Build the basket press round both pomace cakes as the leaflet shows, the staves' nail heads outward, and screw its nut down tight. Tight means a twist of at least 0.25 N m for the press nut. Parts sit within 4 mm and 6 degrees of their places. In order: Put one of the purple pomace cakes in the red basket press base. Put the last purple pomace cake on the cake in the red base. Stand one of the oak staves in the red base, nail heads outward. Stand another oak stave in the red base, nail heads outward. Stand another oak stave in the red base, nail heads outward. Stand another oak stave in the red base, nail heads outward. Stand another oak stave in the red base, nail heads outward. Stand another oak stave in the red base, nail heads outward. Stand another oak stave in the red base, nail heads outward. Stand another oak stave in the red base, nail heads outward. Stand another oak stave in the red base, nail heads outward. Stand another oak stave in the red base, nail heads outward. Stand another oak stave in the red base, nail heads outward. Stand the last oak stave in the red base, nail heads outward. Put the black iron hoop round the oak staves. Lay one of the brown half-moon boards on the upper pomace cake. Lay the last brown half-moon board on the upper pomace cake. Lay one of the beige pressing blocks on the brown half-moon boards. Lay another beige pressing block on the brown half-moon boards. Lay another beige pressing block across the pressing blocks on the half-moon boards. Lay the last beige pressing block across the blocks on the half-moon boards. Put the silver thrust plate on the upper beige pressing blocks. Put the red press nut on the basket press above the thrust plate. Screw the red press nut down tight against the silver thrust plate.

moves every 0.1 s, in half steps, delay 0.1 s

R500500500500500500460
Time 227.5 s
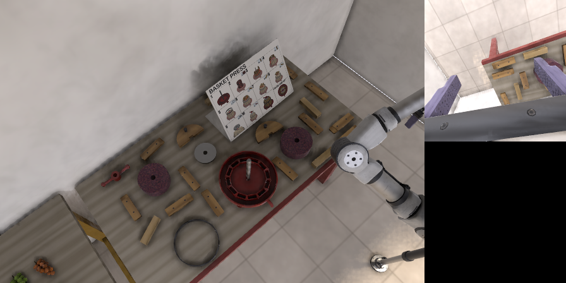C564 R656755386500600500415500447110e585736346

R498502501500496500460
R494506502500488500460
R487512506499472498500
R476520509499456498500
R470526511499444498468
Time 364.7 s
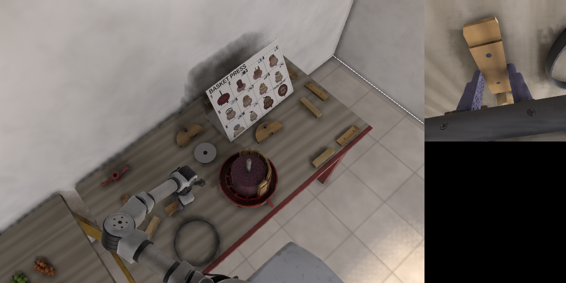C564 R436851343473594480558500419035e413745293

R557452503533498455500
R568462504537496450500e455524390
R579462506537496447500e462540392
R583458507540498447500
R587454509540498447500
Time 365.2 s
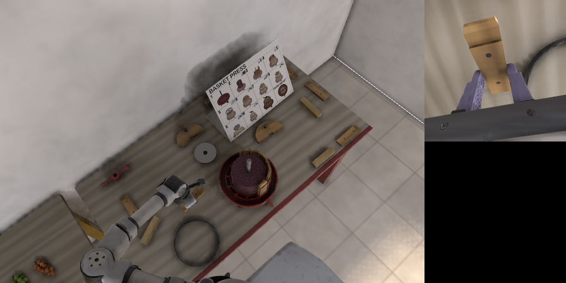C564 R456837344520597515560500420035e401748263

R589452508540498447500
R585450506541498449500
R583450505541496449500
R578452504540496447500
R572458506539498450500
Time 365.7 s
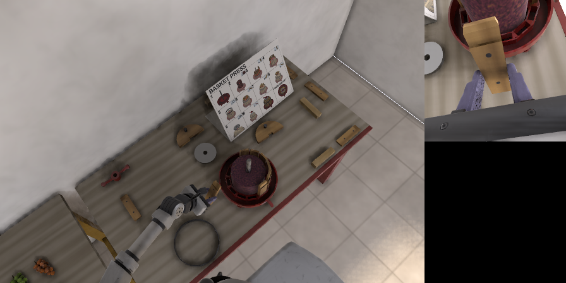C564 R476826345556570544562500422035e401765243

R568472517536498458500
R564488528528498467500
R547502526515500480500
R529506520
R517506512502500499500
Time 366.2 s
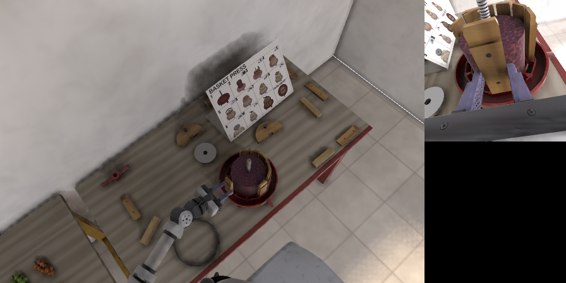C564 R493821351572538558563500422035e411791236

R509504505
R504502502
hold
hold
R498504501
R500508503
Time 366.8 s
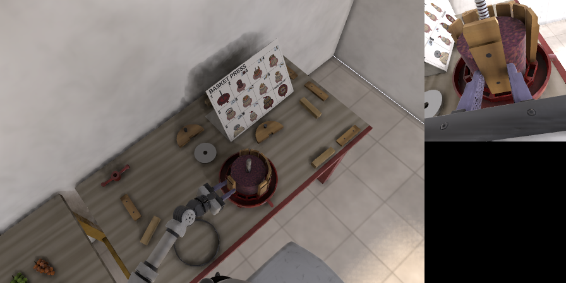C564 R494822352572538558563500422035e411792237

R503512503
R504514505
R503512503
R501510502
R501508502
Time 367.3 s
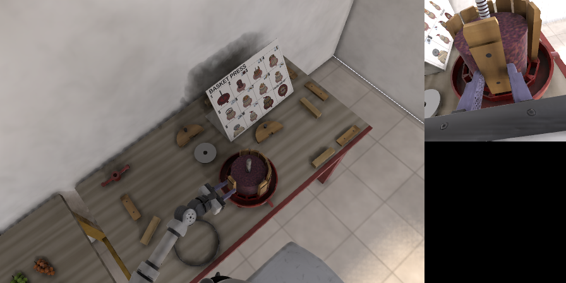C564 R494825353572537558563500422035e412793238

R501508502500502500500
hold
hold
hold
R501500502
R503502503498500501500e502504506
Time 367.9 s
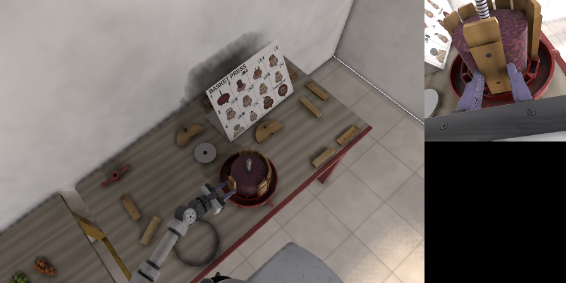C564 R495827353573538558562500422035e412794239

R505504503e502506506
R504506502e503506503
R500508500e503504500
R497510500e504504499
R498512501e504506499
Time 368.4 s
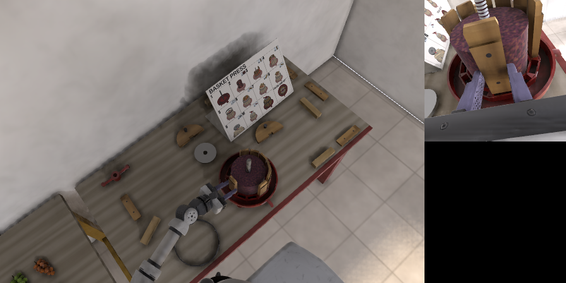C564 R495828353572538557562500422035e413795239

R500512500e504506499
R500512500
R500510500
R500510500
R499512498
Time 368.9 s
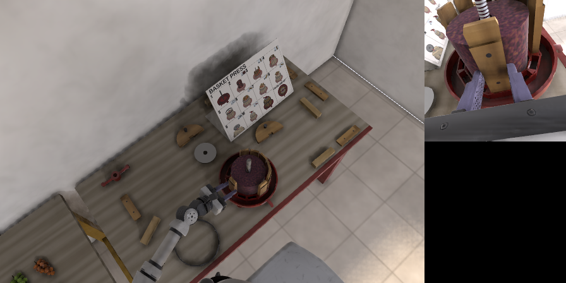C564 R495831354572538557562500422035e414797239

R499510498
R500506500
hold
hold
R502502499500500500514
R502502499500500500504
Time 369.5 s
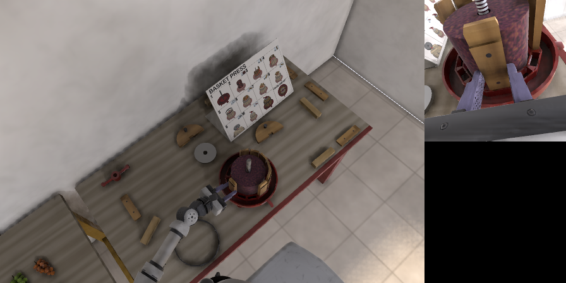C564 R495833353572538558562500422035e415798239

R499500498
R490498490
R476492483498500501500
R453484477492490509500
R431482476483478517500e459422469
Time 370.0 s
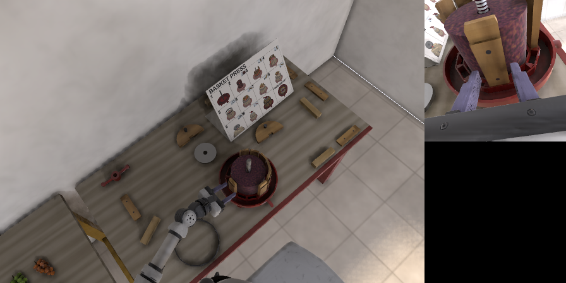C564 R491832351571540558563499423039e412793234

R421492485476468522500e475442469
R414506495472462525500e494478477
R403512498466458525500
R393512499465458523500
R392512497465460520500
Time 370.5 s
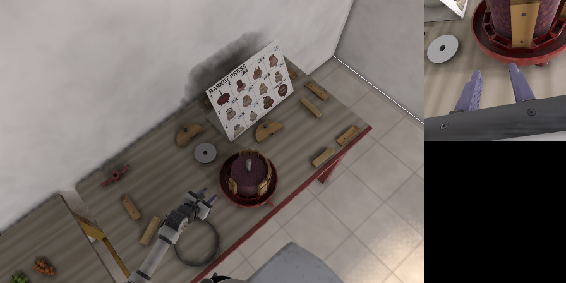C564 R468832347540567562585499447039e408784229

R392514497463460517500
R391514496462460513500
R388516492462462510500
R390514491464464509500
R393512494464464506500
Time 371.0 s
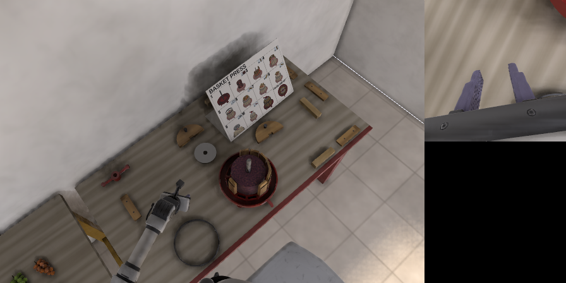C564 R438835346509590543598499482039e403774237

R394510493463464502500
R397510491462464500500
R399508489460462499500
R397508488461462496500
R403508488461462493500
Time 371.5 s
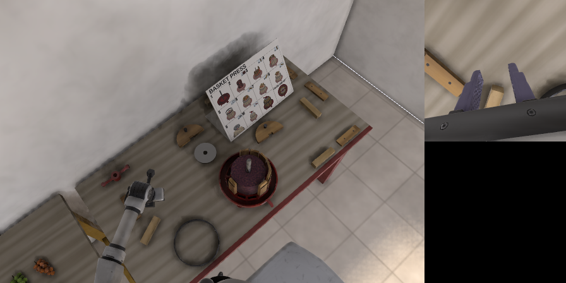C564 R409838343499600510599499517039e401765251

R413508488461460490500
R424508489463460486500
R433508490465462485500
R447512492470466485500
R462516495477472488500
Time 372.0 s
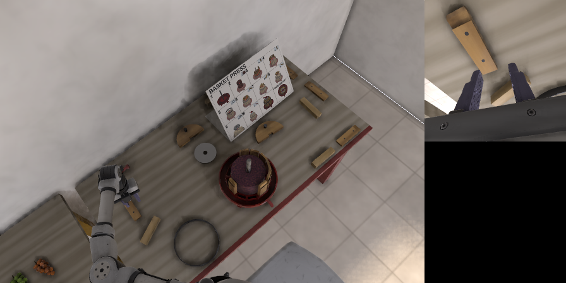C564 R388839340514596477586499552039e405764272

R478520495485484491500
R489520496492492496500
R496512498
R497504500
hold
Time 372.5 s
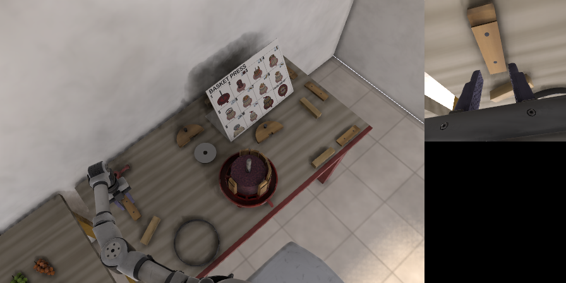C564 R384843339523593470579500561039e408767279

hold
R500504500500500500512
R500510500
R503518500503500500500
R503526500
R502532499
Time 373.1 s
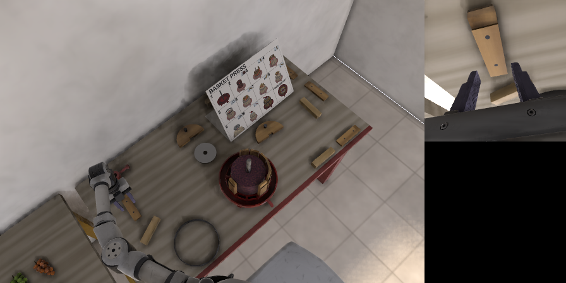C564 R384846339523593471579500561051e408769279

R500534500
R500530500500502500500
R500524500
R500516500
R498508501
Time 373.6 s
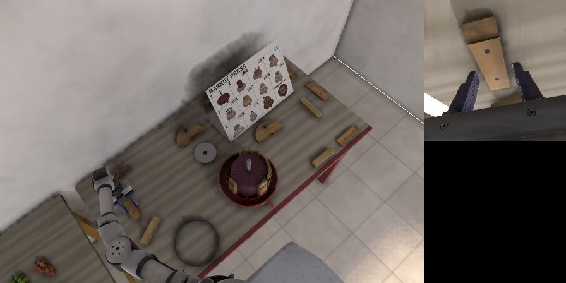C564 R384854339523593471580499560051e410772281

hold
hold
hold
R500500500500500500480
hold
hold
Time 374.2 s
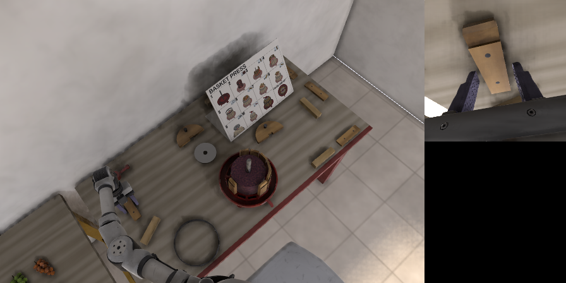C564 R384855339523593471580499561045e411772281

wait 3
R500500500500500500494
hold
R502492499
R503478500501502502500
R508464504509512505500
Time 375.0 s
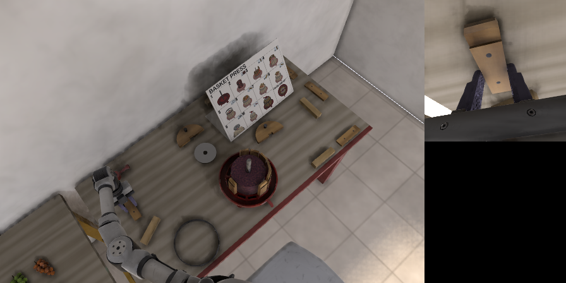C564 R385853340522593471580500560035e410771280

R519456508516526510500
R534458511524538514500e469476430
R547468516531544513500e475488428
R556476522534546511500
R563480524536548509500
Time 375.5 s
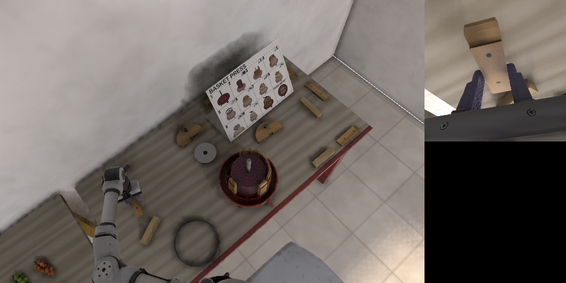C564 R394843343504599490596499529035e403766262

R571480525536548507500
R578480527535546502500
R583480526536546499500
R587476525534546498500
R589474524533546494500
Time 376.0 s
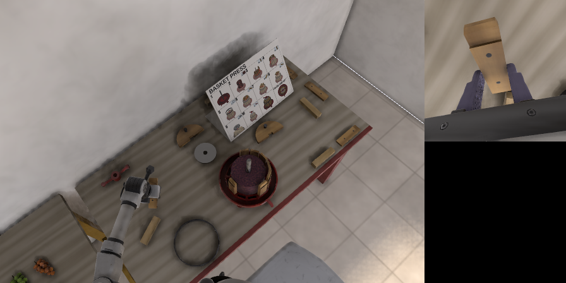C564 R415838350503597523599500484035e401768249

R591474524534546491500
R594474524533544486500e511540476
R594474524531544485500
R594474524530546483500
R592472521529546479500
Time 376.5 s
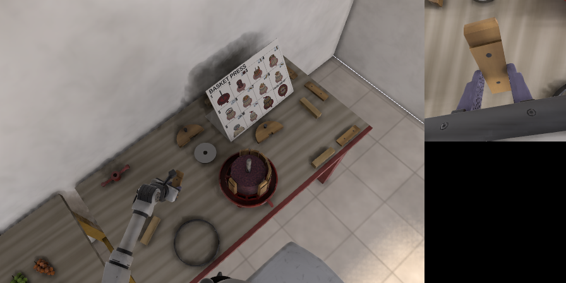C564 R438831356526586543585500448035e403775244

R590472519527546476500
R588474516525546474500
R587476512524546473500
R583476510522548470500e532560533
R579476508518548468500e535560546
